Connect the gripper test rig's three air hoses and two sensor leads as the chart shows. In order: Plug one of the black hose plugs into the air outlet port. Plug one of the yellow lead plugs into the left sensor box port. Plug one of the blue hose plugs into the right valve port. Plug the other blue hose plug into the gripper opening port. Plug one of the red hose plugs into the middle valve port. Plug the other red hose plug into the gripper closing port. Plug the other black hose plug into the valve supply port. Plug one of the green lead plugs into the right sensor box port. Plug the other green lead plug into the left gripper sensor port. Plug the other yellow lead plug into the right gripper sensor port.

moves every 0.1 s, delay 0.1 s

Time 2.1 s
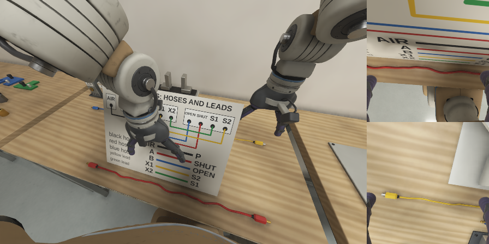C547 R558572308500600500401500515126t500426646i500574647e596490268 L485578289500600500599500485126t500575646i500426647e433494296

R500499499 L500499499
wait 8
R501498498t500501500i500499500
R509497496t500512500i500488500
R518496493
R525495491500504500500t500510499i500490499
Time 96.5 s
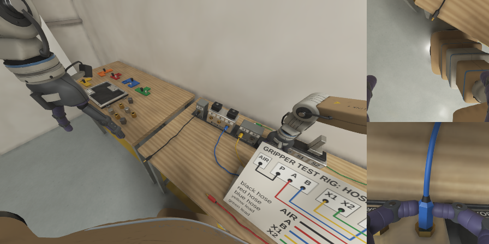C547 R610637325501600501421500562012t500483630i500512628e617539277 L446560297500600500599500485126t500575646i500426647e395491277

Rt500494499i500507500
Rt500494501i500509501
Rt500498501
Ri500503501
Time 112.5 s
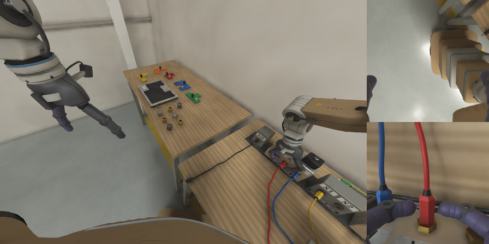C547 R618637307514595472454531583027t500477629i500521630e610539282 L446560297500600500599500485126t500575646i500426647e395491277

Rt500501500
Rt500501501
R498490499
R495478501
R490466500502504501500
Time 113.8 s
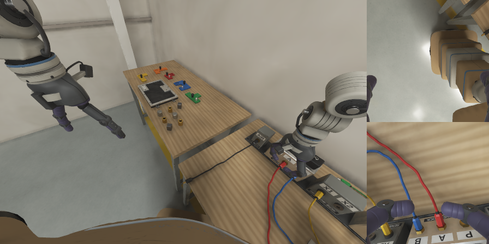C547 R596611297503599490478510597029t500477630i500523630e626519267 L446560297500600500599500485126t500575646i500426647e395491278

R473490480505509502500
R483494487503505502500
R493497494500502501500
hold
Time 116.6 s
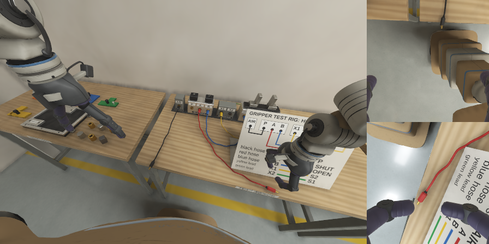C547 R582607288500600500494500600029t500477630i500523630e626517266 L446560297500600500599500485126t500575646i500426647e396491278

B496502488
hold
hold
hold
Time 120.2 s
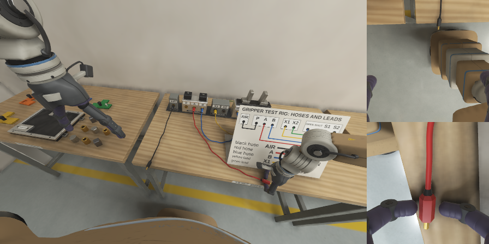C547 R599650294500600500538500592022t500481630i500519630e630547265 L446560297500600500599500485126t500575646i500426647e396491278

hold
Rt500502500i500496500
Rt500503501i500496501
Rt500498500i500500501
Rt500506496i500489494
Rt500513491i500479485
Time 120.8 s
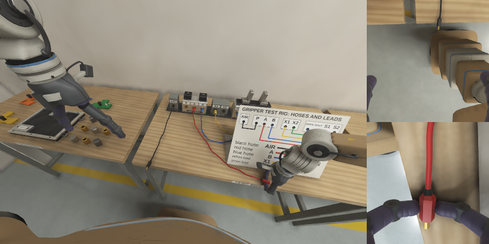C547 R599650294500600500539500592015t500483630i500515631e630547265 L446560297500600500599500485126t500575646i500426647e396491278

Rt500518488i500473480
Ri500475482
Rt500519488i500476486
hold
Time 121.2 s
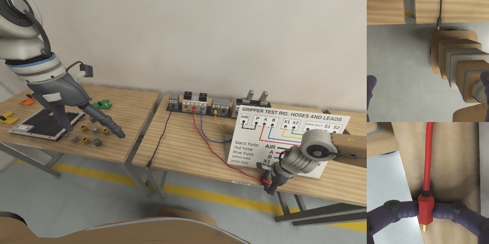C547 R599650294500600500539500592010t500484628i500511626e630547265 L446560297500600500599500485126t500575646i500426647e396491278

Rt500519488
R499497499
R498489499
R495477499501499500500
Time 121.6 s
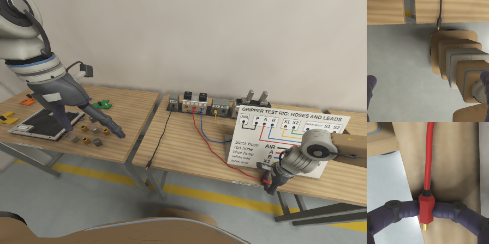C547 R599650293500600500538500592010t500485629i500511628e630547265 L446560297500600500599500485126t500575646i500426647e396491278

R489465500501494500500
R483459502500489500500
R473460505499485500500
R462467509499483500500
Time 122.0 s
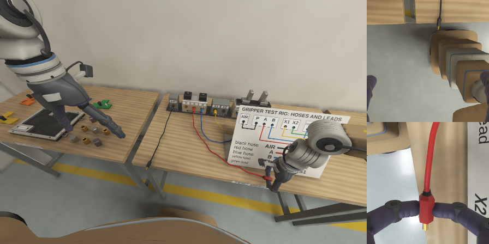C547 R595637294500600501531499595010t500485629i500511628e631540265 L446560297500600500599500485126t500575646i500426647e395491278

R455476512499482500500t500519486e467484531
R452483513499482500500
R451487514500482500500
R451490515500482500500
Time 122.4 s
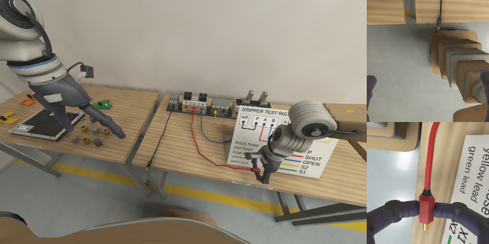C547 R577627299500600500505500600010t500485629i500511628e619534276 L446561297500600500599500485126t500575646i500426647e396491278

R451492516500482500500
R451494517500482501500
R454496517501482501500e455496516
R458497515501484501500
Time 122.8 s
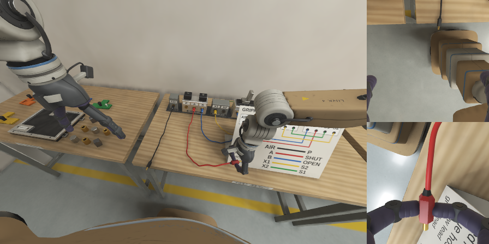C547 R556624306500600500479501598010t500485629i500511628e600532286 L446561297500600500599500485126t500575646i500426647e396491278

R467497512501488500500
R476497508500491500500
R488498504500495501500
R497499501501498501500
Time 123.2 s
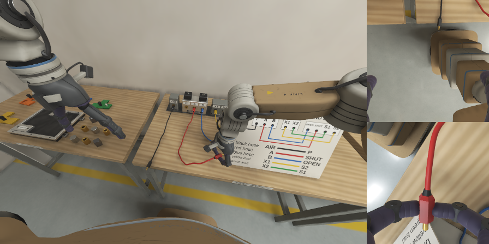C547 R542623311501600500460501592010t500485629i500511628e585531290 L446561297500600500599500485126t500575646i500426647e396491277

R501499499
Rt500519485i500476486
hold
hold
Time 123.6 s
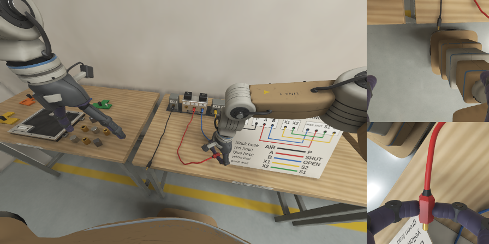C547 R540623312500600500458500591010t500485629i500511628e584531290 L447561297500600500599500485126t500575646i500426647e396491278

R501499498
R502499498
hold
hold
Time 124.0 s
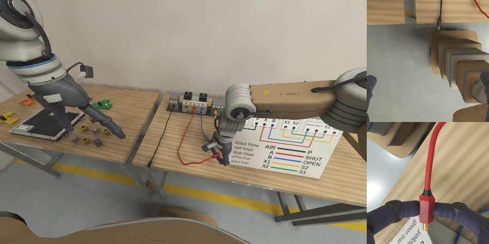C547 R541623312500600500459500591010t500485629i500511628e584531290 L446561297500600500599500485126t500575646i500426647e396491278

hold
B502497503
B508490513
B517479528
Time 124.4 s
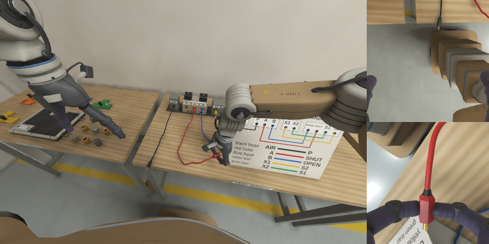C547 R541623312500600500459500591010t500485629i500511628e585531290 L447561297500600500599500485126t500575646i500426647e396491278

R504500500 B526469541
B533462551
B539457559
B541454562
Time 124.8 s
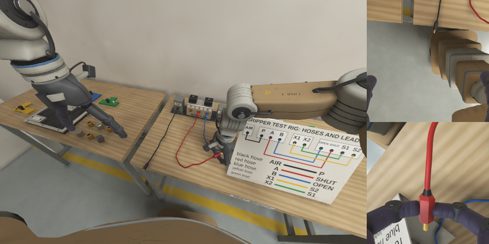C547 R542624312500600500459500591010t500485629i500511628e584532287 L447561298500600500599500485126t500575646i500426647e396490280

B539455561
B536459556
B530466547
B521475533
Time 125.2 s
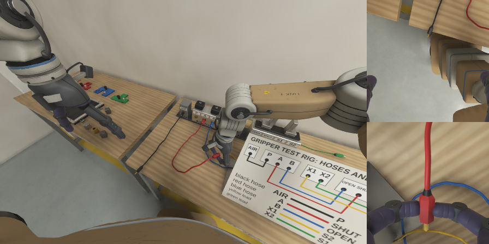C547 R540624312500600500458500591010t500485629i500511628e583531288 L446561297500600500599500485126t500575646i500426647e394491278

B512485519
Rt500519484i500476487
hold
hold
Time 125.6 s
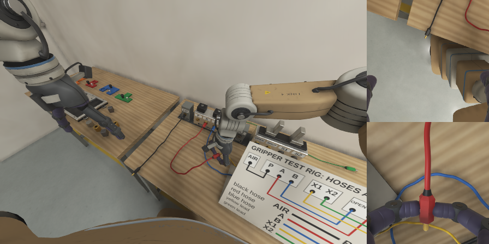C547 R540623311500600500459500591010t500485629i500511628e584531290 L446561296500600500599500485126t500575646i500426647e395491277

hold
hold
hold
hold
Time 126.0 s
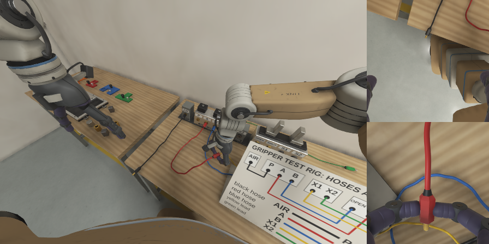C547 R541623312500600500459500591009t500485629i500512628e584531290 L447561297500600500599500485126t500575646i500426647e396491278

hold
hold
hold
R510499505
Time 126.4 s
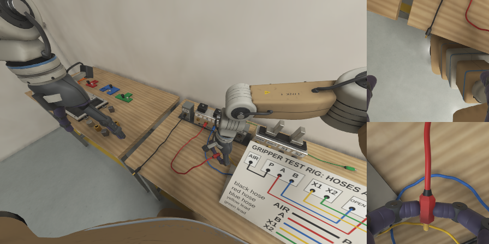C547 R541623312500600500459500591009t500485629i500512628e585531290 L446561297500600500599500485126t500575646i500426647e396491278

R520498512
R529498519
R535498524
R540498526502496501500
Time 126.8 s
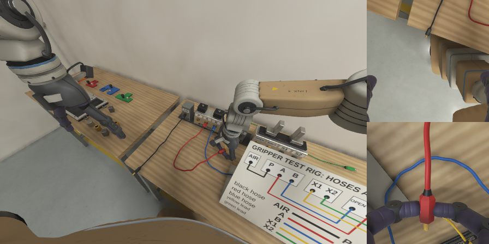C547 R550623318500600500459500591009t500486629i500512628e588531290 L447561297500600500599500485126t500575646i500426647e396491278

R544497525504492502500
R546498519506488503500
R549499511507485504500e538495485
R551500500507484505500
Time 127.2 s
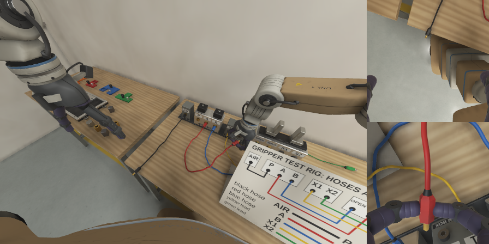C547 R568623328496600505447493584009t500486629i500512628e599530286 L446561297500600500599500485126t500575646i500426647e396491277

R550500490507483506500
R549501484507483506500
R550502481506483506500
R548504481505483507500
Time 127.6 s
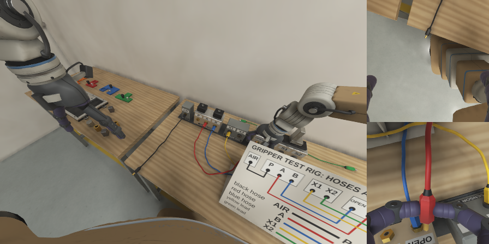C547 R589624325485598513429480567010t500486629i500512629e620529275 L446561297500600500599500485126t500575646i500426647e395491277

R546507483505484507500
R535517489504487505500
R522526497502491503500
R508526503
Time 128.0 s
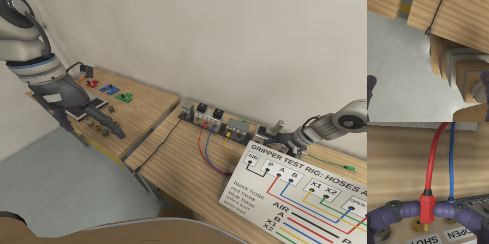C547 R605630320474595515419470550010t500486629i500512629e633533262 L446561297500600500599500485126t500575646i500426647e395491278

R500521505
R497511503
R498503500501500500500
hold
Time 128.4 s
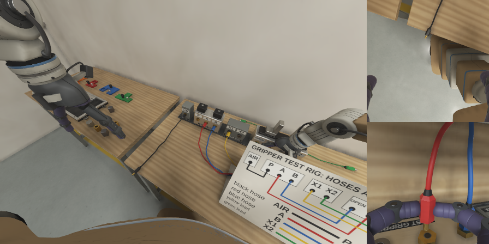C547 R607638321473595514418469548010t500486629i500512629e631539265 L446561297500600500599500485126t500575646i500426647e395491277

hold
hold
hold
R498498500
hold
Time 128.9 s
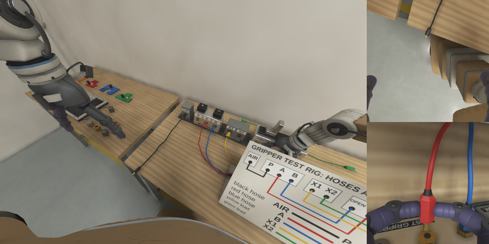C547 R607638322473595515418469548010t500486629i500512629e631539264 L446561297500600500599500485126t500575646i500426647e395491278

R498498499
hold
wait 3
R501498501500499500500
R502498504t500519483i500476487
